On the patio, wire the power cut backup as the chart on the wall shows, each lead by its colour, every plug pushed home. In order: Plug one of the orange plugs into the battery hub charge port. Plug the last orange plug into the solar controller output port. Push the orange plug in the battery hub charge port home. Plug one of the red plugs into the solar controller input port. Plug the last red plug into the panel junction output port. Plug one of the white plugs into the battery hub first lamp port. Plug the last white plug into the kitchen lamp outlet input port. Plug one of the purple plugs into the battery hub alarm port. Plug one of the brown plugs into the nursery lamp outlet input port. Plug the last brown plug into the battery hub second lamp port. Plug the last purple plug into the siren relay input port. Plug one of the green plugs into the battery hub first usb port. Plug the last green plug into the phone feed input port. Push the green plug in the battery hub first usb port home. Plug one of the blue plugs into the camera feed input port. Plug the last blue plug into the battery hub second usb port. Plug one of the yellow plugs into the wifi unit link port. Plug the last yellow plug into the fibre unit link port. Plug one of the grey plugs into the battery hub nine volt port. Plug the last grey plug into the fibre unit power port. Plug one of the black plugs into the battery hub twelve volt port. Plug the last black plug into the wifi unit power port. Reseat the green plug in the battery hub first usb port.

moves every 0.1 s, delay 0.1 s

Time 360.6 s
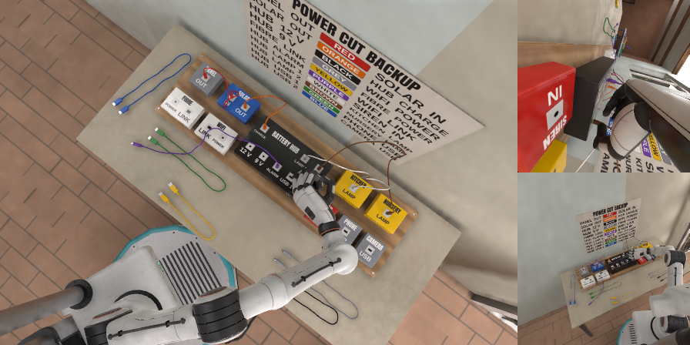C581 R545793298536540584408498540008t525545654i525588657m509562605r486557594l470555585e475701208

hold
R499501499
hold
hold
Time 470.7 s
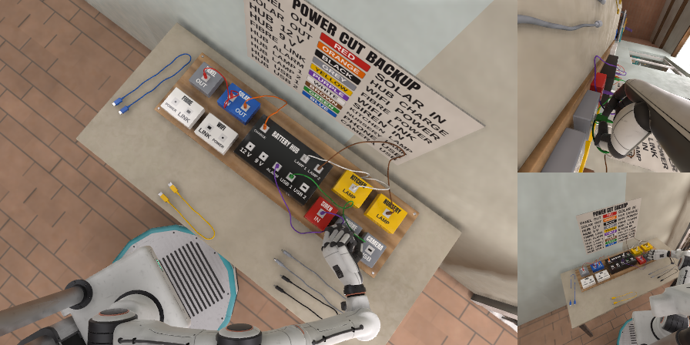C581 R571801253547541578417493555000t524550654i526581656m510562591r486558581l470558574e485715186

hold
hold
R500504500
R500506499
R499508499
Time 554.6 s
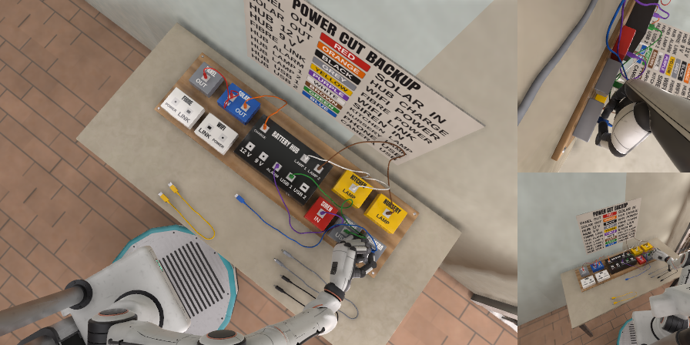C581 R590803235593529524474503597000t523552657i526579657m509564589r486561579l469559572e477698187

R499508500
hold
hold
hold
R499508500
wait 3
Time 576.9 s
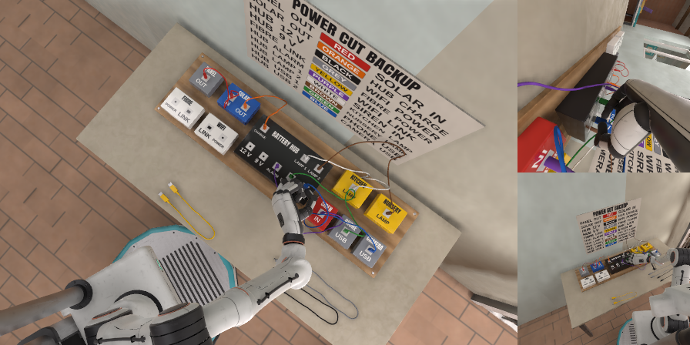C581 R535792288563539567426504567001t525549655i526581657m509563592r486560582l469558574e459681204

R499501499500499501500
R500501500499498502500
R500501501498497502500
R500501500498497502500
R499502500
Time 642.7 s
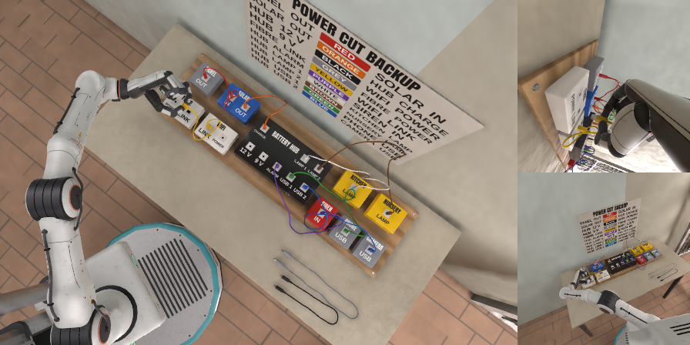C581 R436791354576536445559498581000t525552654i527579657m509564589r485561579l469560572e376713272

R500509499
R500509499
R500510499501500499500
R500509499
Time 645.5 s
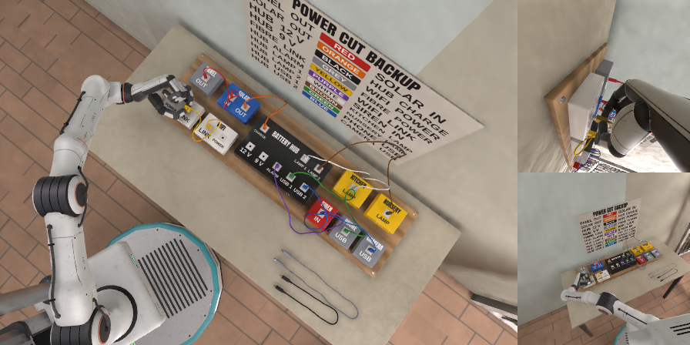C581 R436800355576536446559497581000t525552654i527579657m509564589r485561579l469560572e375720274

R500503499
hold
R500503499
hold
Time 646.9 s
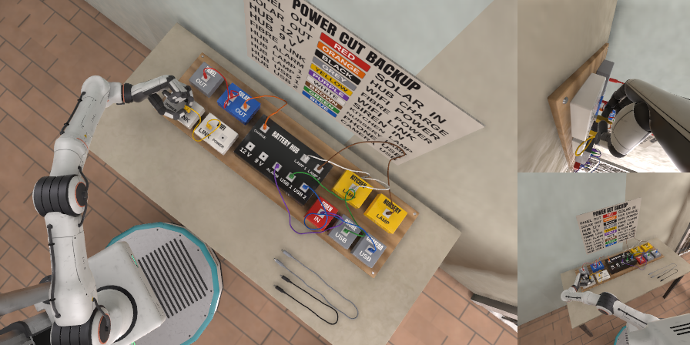C581 R436801355576536446559497581000t525552654i526580657m509564589r486561579l468559572e375720274

R501508498500502500500t504517492l501500500
R501507498500503500500
Rt504516493i501484491
R501506497499500501500
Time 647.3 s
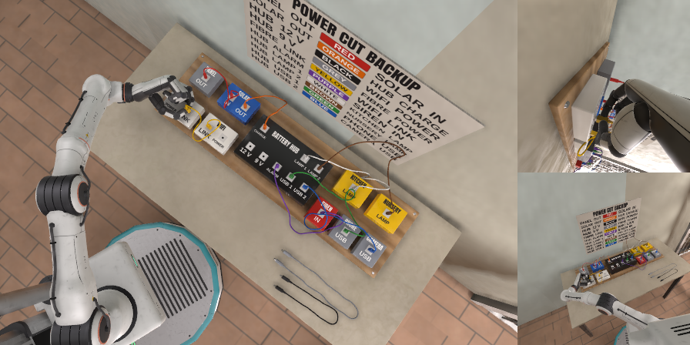C581 R436802355574536444561496579000t524553654i529579657m509564589r486561579l469559572e375723275

R501507497499498500500
R501507497499497500500
R501506497499497500500
R501506497499499500500
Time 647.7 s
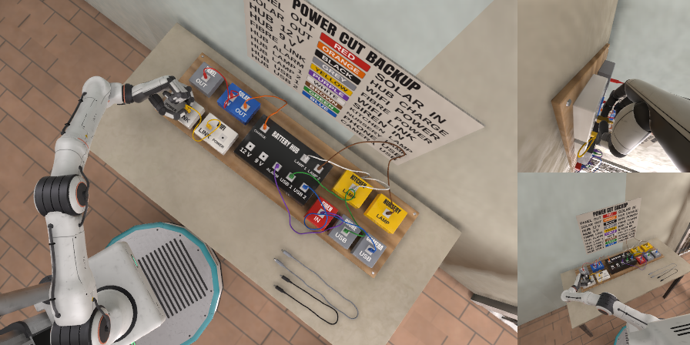C581 R436802355576536446559497581000t523553654i529580657m509564589r486561579l469559572e375721274

R501507497499501500500
hold
R501507497499501500500t506516493
R501508497
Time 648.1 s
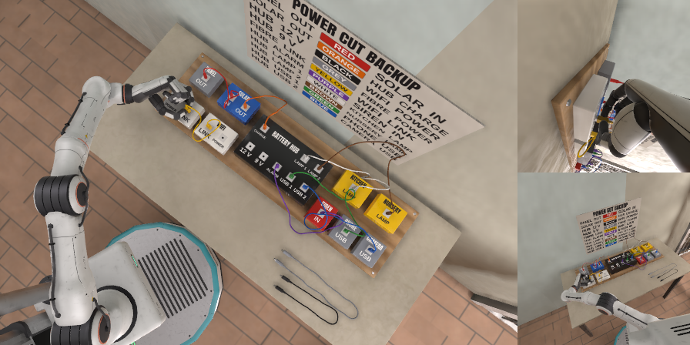C581 R436802355576536446559496581000t523553654i529580657m509564589r486561579l469559572e375721274

hold
hold
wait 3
R501507497500500500500t507516493
R501507496500500499500
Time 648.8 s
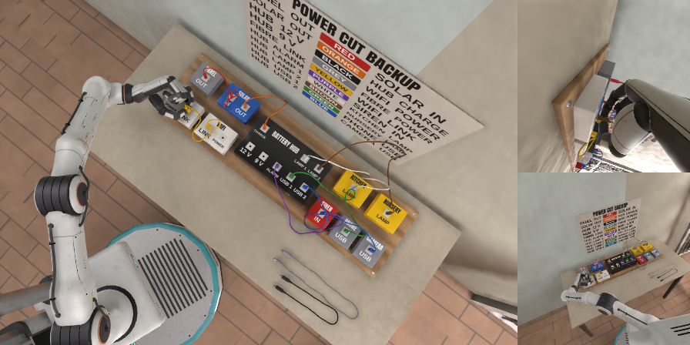C581 R436802355576536446559496580000t523553654i529579657m509564589r486561579l469559572e375722274

R501508496500500499500
R501508496501500499500
R500507496501500499500
R500506496500500499500
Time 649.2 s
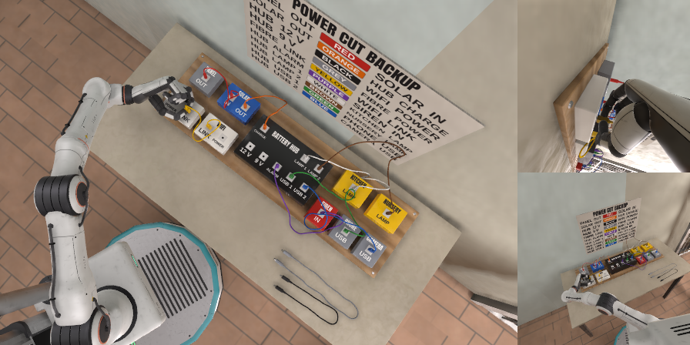C581 R436803355576537447559494580000t524553654i529580657m509564589r486561579l469559572e375722274

R500507497
hold
hold
R501508497t507516493
hold
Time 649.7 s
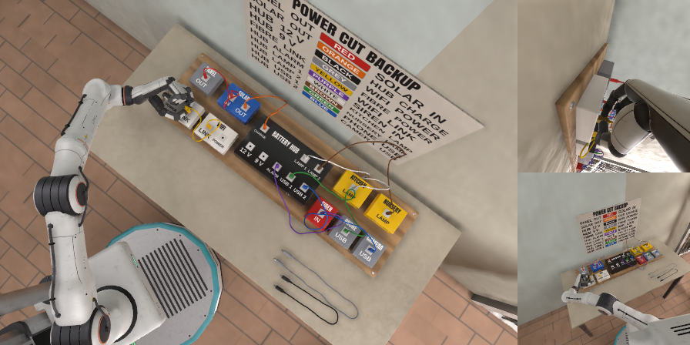C581 R436803355577537447559492580000t524553654i529580657m509564589r486561579l469559572e375722274

hold
hold
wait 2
R500501499500500500500t505509496i500490495
Rt501501500i500499500
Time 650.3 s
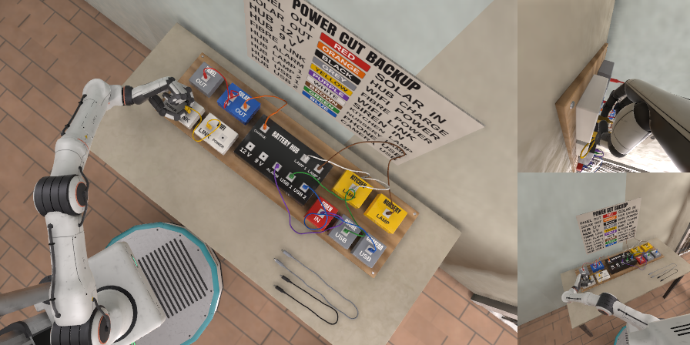C581 R436803355577537447559492580000t524553654i529580657m509564589r486561579l469559572e375722274

Rt499499500i500501500
Rt499499500i500502500
R501501499t500498499i500502499
Rt500498500i500502500
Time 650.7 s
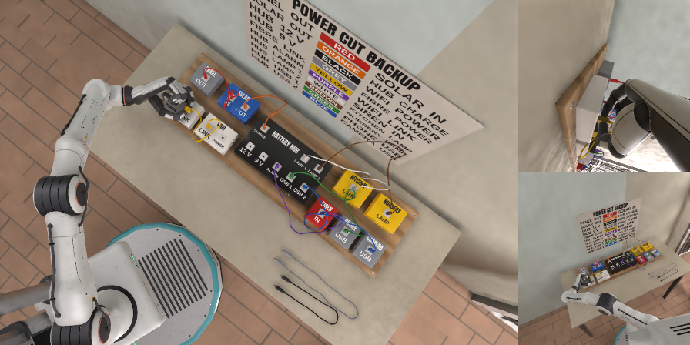C581 R436803355577537447559492580001t523551654i529582657m509564589r486561579l469559572e375721274

Rt501493500i499507500m500499505r500499502l500499502
Ri498506500m500499508r500500505l501497507
Rt500497500i497504499m500499508r500498506l501498505
Rm500500509r501495506l502497505
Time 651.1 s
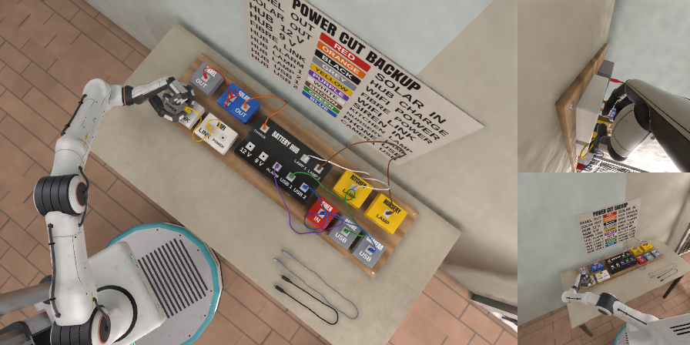C581 R436803355577537447559492580010t524544654i527588657m509563595r486561583l469557577e375721274

Rm500499508r500497506l501498504
R499501498499500500500r500498505
R498499498l501500503
R497496499m499500502r500500503
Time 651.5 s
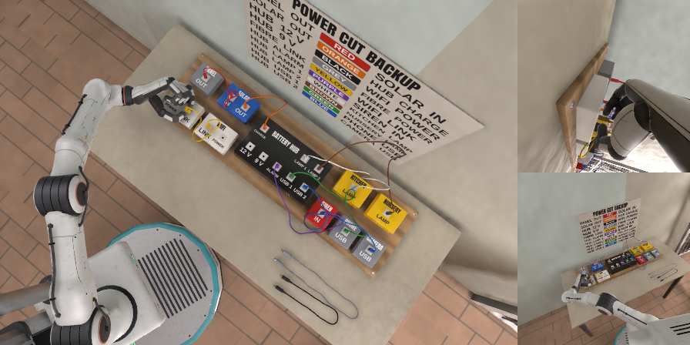C581 R436803355577536447559493580009t524545654i525589656m509562604r486556591l470554582e375721274

R496494502l500501502
R494496504m500500501r500501502
R492497506l500501501
R490496507
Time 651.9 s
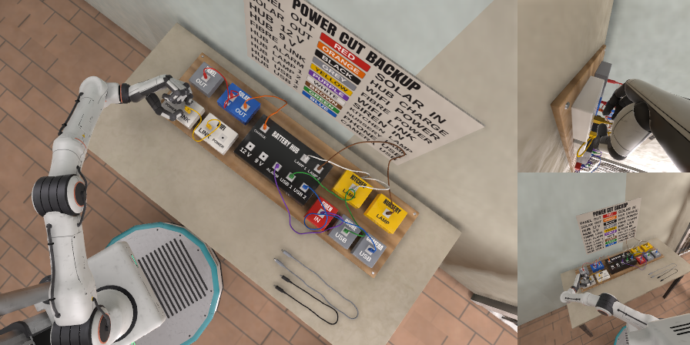C581 R433801356576536447559493580009t524545654i525589656m509562605r486557593l470555584e374721274

R489492508
R489491508
R491493506
R495496503
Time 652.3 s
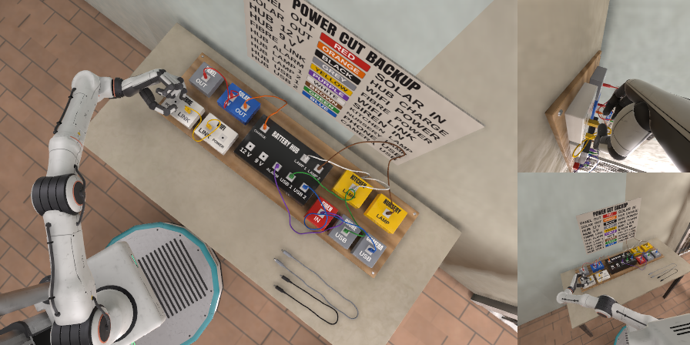C581 R429798360577536447559493580009t524545654i525589656m509562605r486557594l470556584e372724275

hold
hold
R498497499500498499500t501501500i500499500
R494491499499496499500t501502500i500498500m500500499r500500499
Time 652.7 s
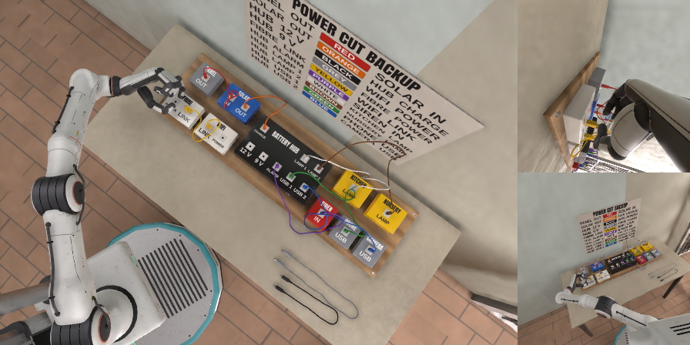C581 R428797360577536447559493581009t524545654i525589656m509562605r486557594l470556584e371725275

R488483497498492500500t500501500i499499500m499500500r499500500
R485478495497488501500t500502499i500498499m500500499r500500499
R485476490496485502500t500499500i499500500m500500501r500500501
R487478484495485503500t500499501i500500501
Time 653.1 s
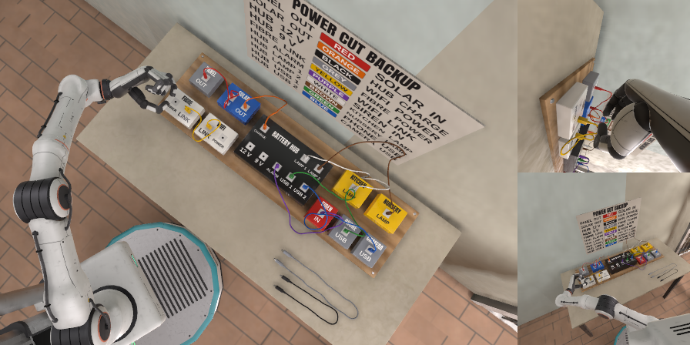C581 R423789360584534457546496588006t524547654i525587656m509562605r486557593l470556584e369713271

R491485481495488504500
R495492482496491504500
R498495483496493503500
R498494482497493503500
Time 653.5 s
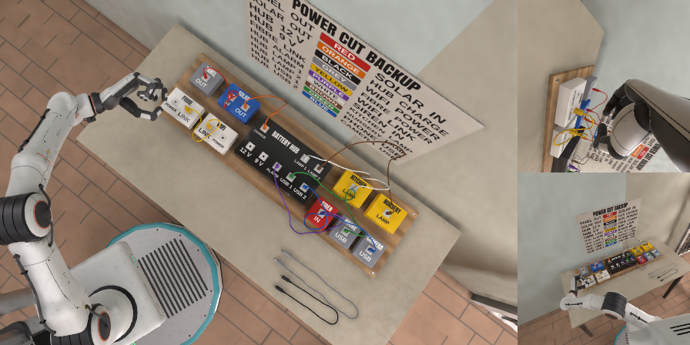C581 R420783353589535471529504596008t524545655i525588657m509561606r486557594l470556584e369693260

R497492474497490506500
R497490466497487509500
R501492461498488510500
R507495461498491511500
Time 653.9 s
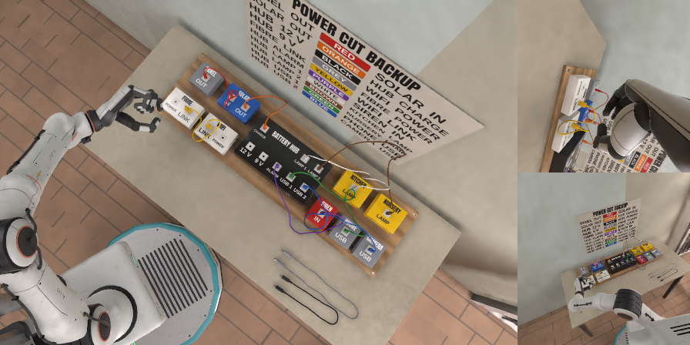C581 R418780342590542485511510599008t524545655i525588657m509562606r486557594l470556584e371678246

R514498461498494511500
R519501462499497512500
R523504462500499512500
R525504463501500511500
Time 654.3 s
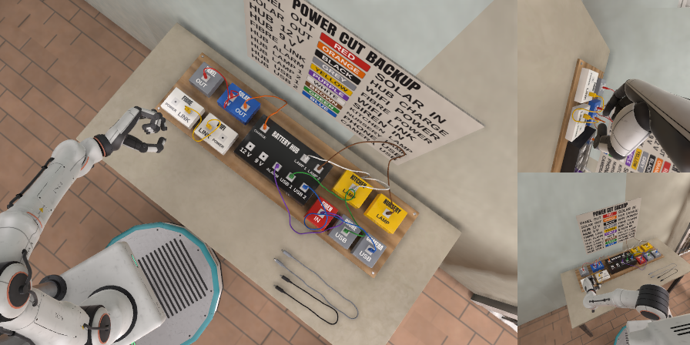C581 R424780326583556493500513599008t524545655i525588657m509562606r486557594l470556584e378665227

R526504464501502511500
R527503464501503512500
R527503463502504512500
R525503464503504511500
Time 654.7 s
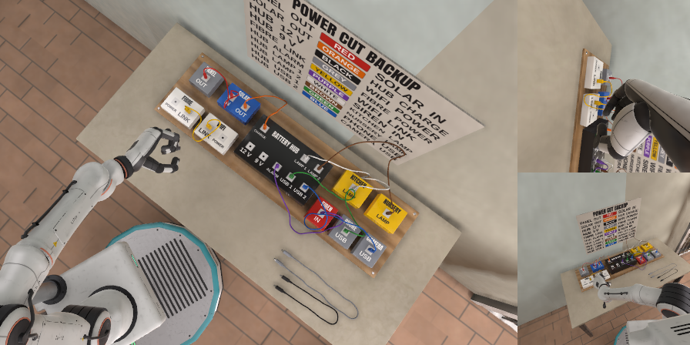C581 R435781310572569493499511599008t524545655i525588657m509562606r486557594l470556584e383659211

R522504466503504510500
R519504470502505509500
R514504479501504506500
R509503487501503503500
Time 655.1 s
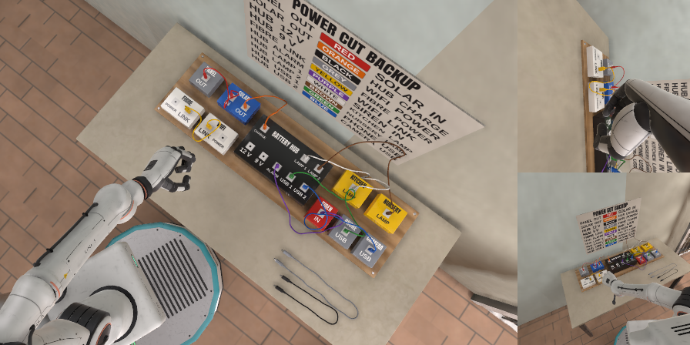C581 R443783297561579492504507600008t524545655i525588657m509562606r486557594l470556584e384657198

R504502494
R502502498500501500500
hold
hold
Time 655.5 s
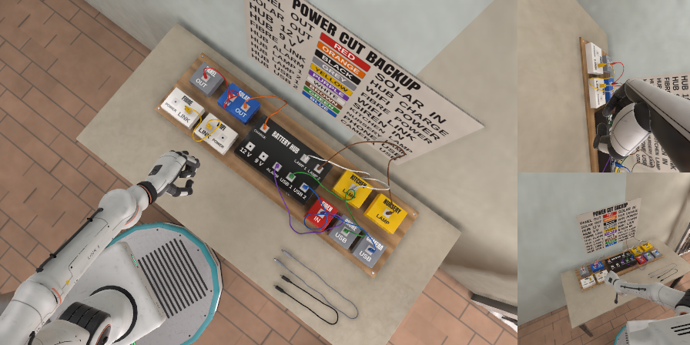C581 R445783294559580492506506600008t524545655i525588657m509562606r486557594l470556584e384657196

hold
hold
R500501500
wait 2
R501502500
R502502499
R504502498500501501500
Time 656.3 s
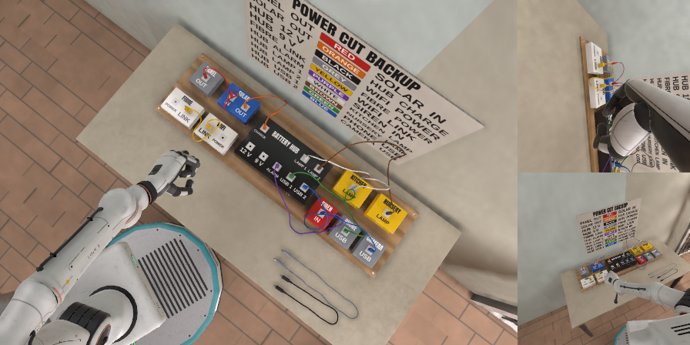C581 R445784295559580492506506600008t524545655i525588657m509562606r486557594l470556584e384657196

R506502496500501502500
R510503494501502503500
R514504492501503504500
R517505490501504504500
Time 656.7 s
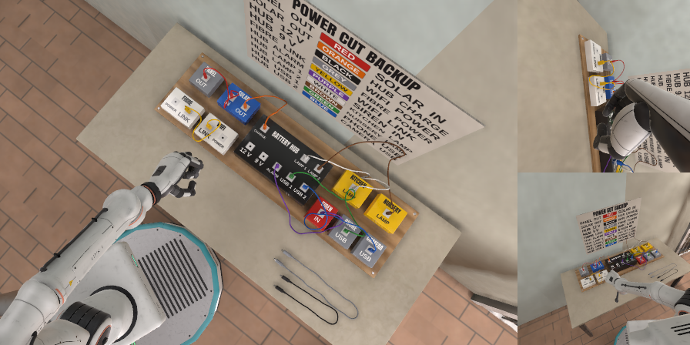C581 R447784293557582491507506600008t524545655i525588657m509562606r486557594l470556584e384657196

R520504488502505505500
R521505485502506506500
R523505483502506506500
R524505481502506506500
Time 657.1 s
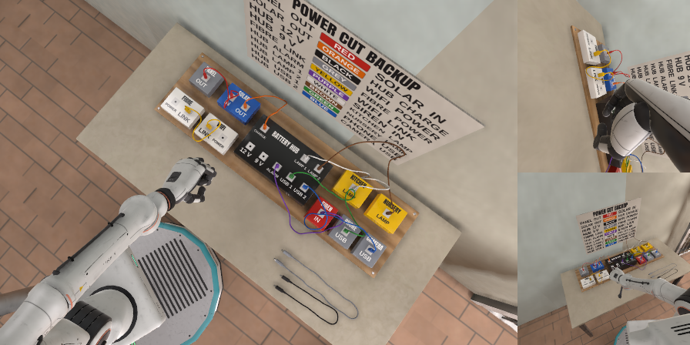C581 R455786288550586489514504599008t524545655i525588657m509562606r486557594l470556584e385657196

R525504479503507506500
R525504477503507507500
R524504476503507507500
R524503474503507506500
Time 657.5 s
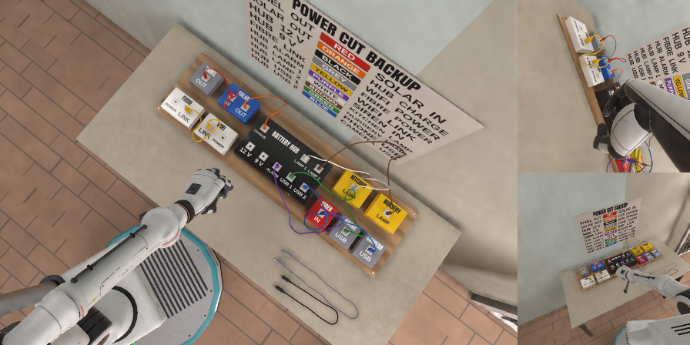C581 R465788279539591489523502597008t524545655i525588657m509562606r486557594l470556584e387657196

R522502474503507506500
R520502474504507506500
R518503475503507506500
R516503476503507505500
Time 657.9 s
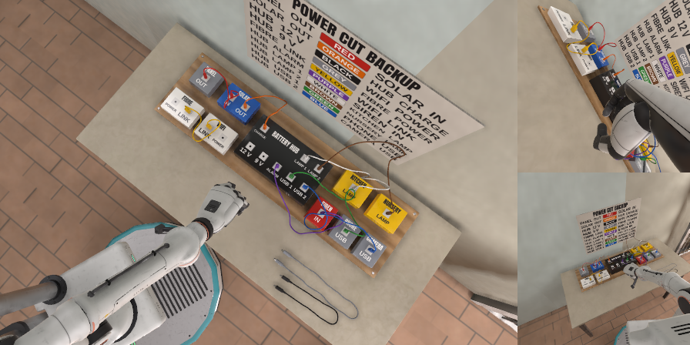C581 R474788268529595491533499595008t524545655i525588657m509562606r486557594l470556584e389657195

R514502478503506504500
R511502479503505504500
R510502482502504503500
R508502485501504503500
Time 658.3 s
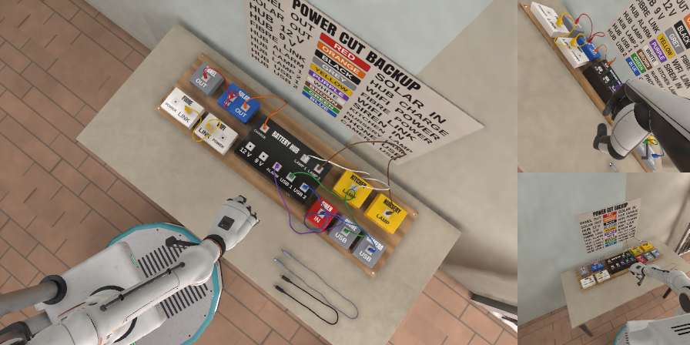C581 R480788259521598494541497591008t524545655i525588657m509562606r486557594l470556584e391657194

R506502489501503502500
R503501492501502501500
R501501496
hold
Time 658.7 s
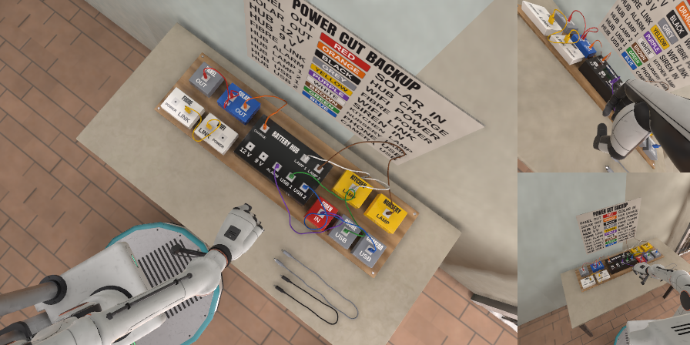C581 R483788254517598496545496589008t524545655i525588657m509562606r486557594l470556584e391657193

hold
R503504496500501502500
R508506491502502504500
R514509484504503506500
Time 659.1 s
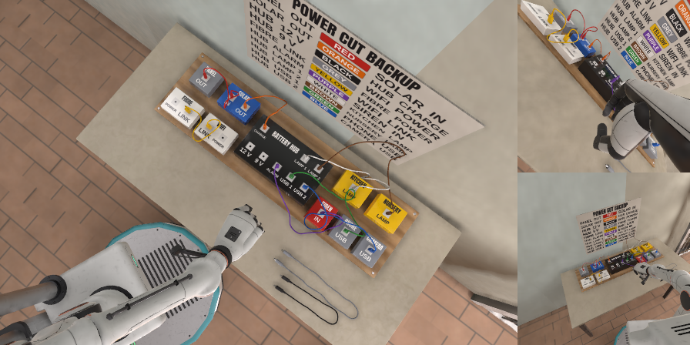C581 R483789253516599496546496589008t524545655i525588657m509562606r486557594l470556584e392658194

R519512477505505509500
R524516471507506511500
R527517468508506512500
R528517467508505512500
